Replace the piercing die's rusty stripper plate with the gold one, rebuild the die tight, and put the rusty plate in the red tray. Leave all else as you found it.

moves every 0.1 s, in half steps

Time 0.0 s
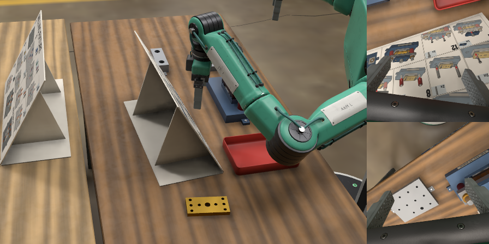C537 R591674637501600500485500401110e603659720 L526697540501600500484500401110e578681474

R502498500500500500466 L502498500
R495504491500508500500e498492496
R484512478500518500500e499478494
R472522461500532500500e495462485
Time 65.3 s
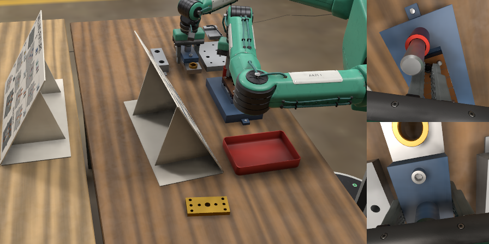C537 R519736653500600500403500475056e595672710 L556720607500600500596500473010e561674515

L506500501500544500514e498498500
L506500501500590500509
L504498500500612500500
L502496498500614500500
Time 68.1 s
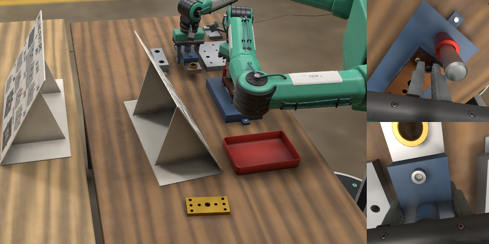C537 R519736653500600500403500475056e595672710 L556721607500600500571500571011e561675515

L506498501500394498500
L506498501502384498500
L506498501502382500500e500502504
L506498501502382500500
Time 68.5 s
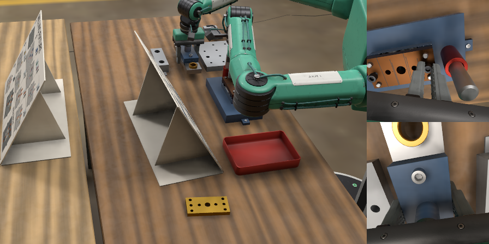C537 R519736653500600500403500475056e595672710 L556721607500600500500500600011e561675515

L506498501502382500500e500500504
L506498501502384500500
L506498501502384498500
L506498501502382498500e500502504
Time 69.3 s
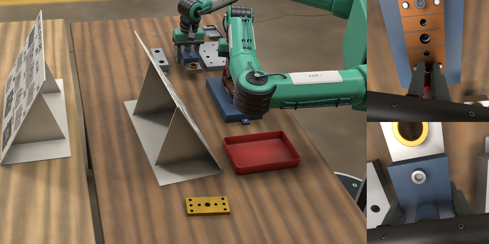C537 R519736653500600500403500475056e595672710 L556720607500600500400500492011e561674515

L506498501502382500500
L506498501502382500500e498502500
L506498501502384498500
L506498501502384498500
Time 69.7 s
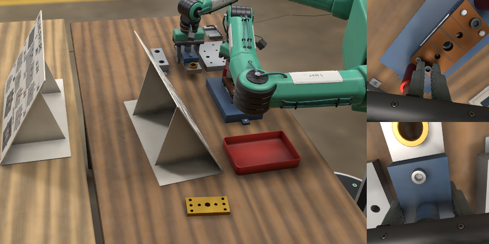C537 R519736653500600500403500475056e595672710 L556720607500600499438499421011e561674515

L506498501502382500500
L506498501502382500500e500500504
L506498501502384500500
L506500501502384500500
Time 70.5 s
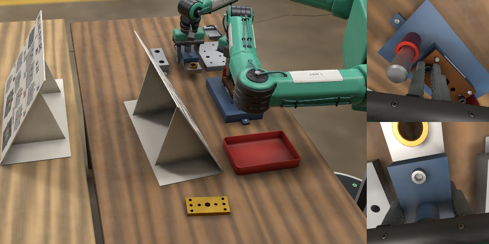C537 R519736653500600500403500475056e595672710 L556720607500600499584500445011e560673515

L506500501502428500500
hold
hold
hold
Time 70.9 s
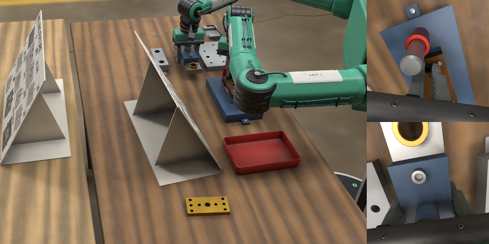C537 R519736653500600500403500475056e595672710 L556720607500600499596500473011e560674515

L506500501502544500515
L506500501502590500508e500502500
L504498498500612500500
L502496498500614500500
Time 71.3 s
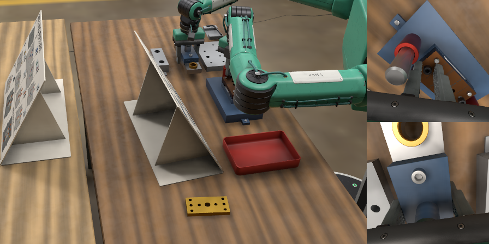C537 R519736653500600500403500475056e595672710 L556721607500600500578500437019e561674515

L504496498500614500500
L504496498500614500500e498498502
L504498498500614500500
L502498498500616502500
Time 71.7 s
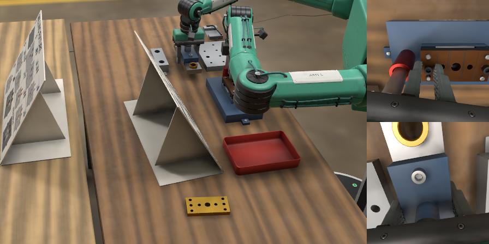C537 R519736653500600500403500475056e595672710 L556721607500600500496500400019e561674515

L502498498500616502500
L504496498500614502500
L504496498498614500500e498498502
L504496496498614500500
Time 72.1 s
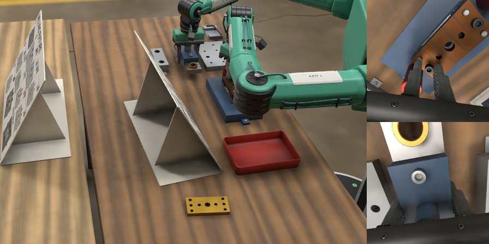C537 R519736653500600500403500475056e595672710 L556721607500600500424500435019e561674515

L502496498500614500500
L502498498500614502500
L504498498500616502500e500500502
L504498498500616502500
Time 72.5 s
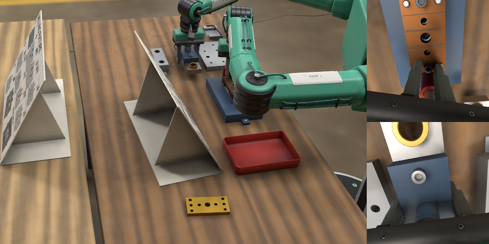C537 R519736653500600500403500475056e595672710 L556721607500600500401500512019e561674515

L504496498500614500500
L504498496500614500500
L504496498500614502500
L504498498500614502500e500500504
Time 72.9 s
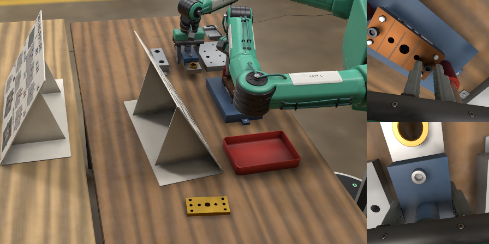C537 R519736653500600500403500475056e595672710 L556721607500600500442500581019e561675515

L504498498500614502500
L502498498500614500500
L502496498500614500500
L504496498500614502500e500500504
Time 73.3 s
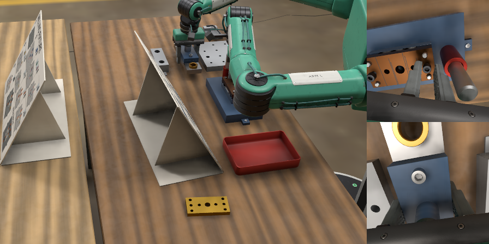C537 R519736653500600500403500475056e595672710 L556721607500600500510500600019e561675515

L504496496500616502500
L504498496500600502481
L502498498500526500500
Re497498494 L506498501500444500500e500498504
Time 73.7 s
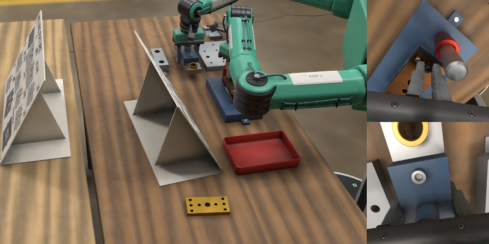C537 R519736653500600500403500475056e595672710 L556721607500600500571500571012e561675515

L506498501502400500500
L506498501502390500500
L506498501502388498500
L504500500500390498500e498498502
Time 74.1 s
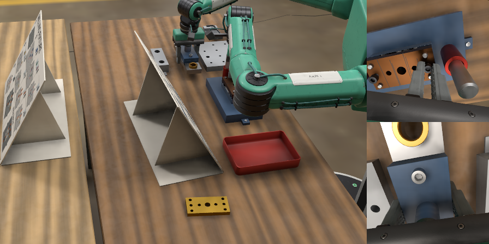C537 R519736653500600500403500475056e595672710 L556720607500600500505500600011e561675515

L504500500500390500500
L504500500500388500500
L504500500502388500500
L504500498502390500500
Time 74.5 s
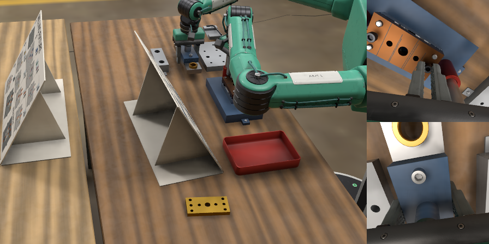C537 R519736653500600500403500475056e595672710 L556720607500600500433500574011e561674515

L506500499502390500500e500500498
L506500499500388500500
L504500498500388498500
L504500500502398498500
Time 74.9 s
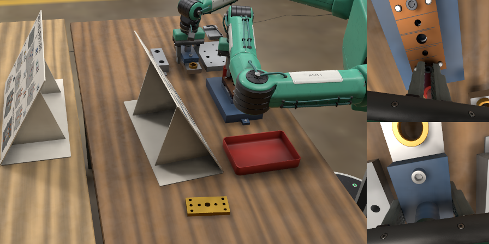C537 R519736653500600500403500475056e595672710 L556720607500600499400500505011e561674515

L504500500502434500500
L506500499500472500500
hold
hold
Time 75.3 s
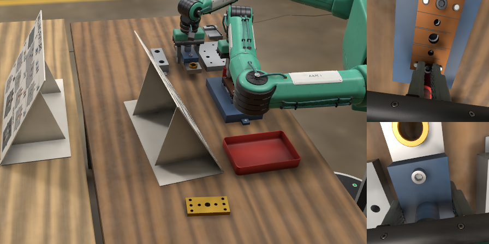C537 R519736653500600500403500475056e595672710 L556720607500600500403500475011e561674515

L504500498502500500515
L504498498502500500508
L506500499500500500500
hold
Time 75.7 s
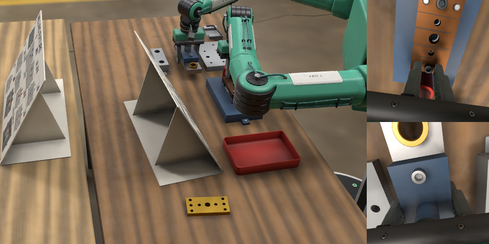C537 R519736653500600500403500475056e595672710 L556721607500600500403500476019e561675515

L504494496500500500540
L505486486500500500540
L509482473500500500540
L513490455500500500526
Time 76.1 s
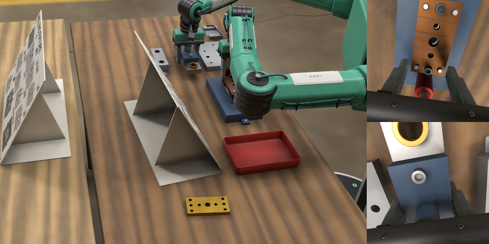C537 R519736653500600500403500475056e595672710 L557719605500600500403500476062e561674513

L516502447e511502449
L513514457e510506459
L508520477
L507524491
